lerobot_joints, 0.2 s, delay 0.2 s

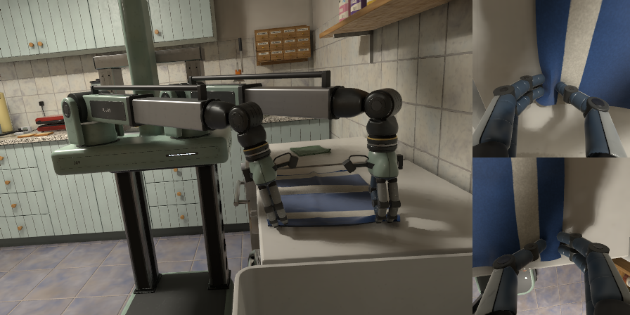R joints -54 87 255 4 -73 56, 470 433 869, 9 24 -97, 100 -6 8, 17, tips 0 -16 145, 12 17 146, -12 18 147. L joints 49 88 235 0 -87 -51, 483 663 868, 1 0 -100, -100 4 -1, 17, tips 0 16 145, 12 -18 147, -12 -18 147. Torso joints 630. Camera 1172 389 1194, -97 -6 -24, -4 100 -9
{"right_j1.pos": -53.8, "right_j2.pos": 87.1, "right_j3.pos": 255.0, "right_j4.pos": 4.2, "right_j5.pos": -72.8, "right_j6.pos": 55.7, "right_grip.pos": 13, "right_thumb_x.pos": 0.0, "right_thumb_y.pos": -16.1, "right_thumb_z.pos": 144.6, "right_index_x.pos": 11.5, "right_index_y.pos": 17.0, "right_index_z.pos": 146.4, "right_middle_x.pos": -11.5, "right_middle_y.pos": 18.2, "right_middle_z.pos": 146.5, "left_j1.pos": 48.8, "left_j2.pos": 87.6, "left_j3.pos": 234.5, "left_j4.pos": 0.5, "left_j5.pos": -87.2, "left_j6.pos": -51.0, "left_grip.pos": 13, "left_thumb_x.pos": 0.0, "left_thumb_y.pos": 15.7, "left_thumb_z.pos": 144.6, "left_index_x.pos": 11.5, "left_index_y.pos": -17.7, "left_index_z.pos": 146.8, "left_middle_x.pos": -11.5, "left_middle_y.pos": -18.3, "left_middle_z.pos": 146.7, "t1.pos": 630.0}

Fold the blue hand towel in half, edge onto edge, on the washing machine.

{"right_j1.pos": -54.1, "right_j2.pos": 88.6, "right_j3.pos": 252.3, "right_j4.pos": 4.0, "right_j5.pos": -74.3, "right_j6.pos": 56.1, "right_grip.pos": 3, "right_thumb_x.pos": 0.0, "right_thumb_y.pos": -9.3, "right_thumb_z.pos": 146.0, "right_index_x.pos": 11.5, "right_index_y.pos": 8.9, "right_index_z.pos": 146.5, "right_middle_x.pos": -11.5, "right_middle_y.pos": 10.8, "right_middle_z.pos": 146.7, "left_j1.pos": 49.2, "left_j2.pos": 89.2, "left_j3.pos": 229.9, "left_j4.pos": 0.5, "left_j5.pos": -88.9, "left_j6.pos": -51.4, "left_grip.pos": 3, "left_thumb_x.pos": 0.0, "left_thumb_y.pos": 9.7, "left_thumb_z.pos": 145.7, "left_index_x.pos": 11.5, "left_index_y.pos": -9.1, "left_index_z.pos": 146.6, "left_middle_x.pos": -11.5, "left_middle_y.pos": -10.1, "left_middle_z.pos": 146.7, "t1.pos": 629.9}
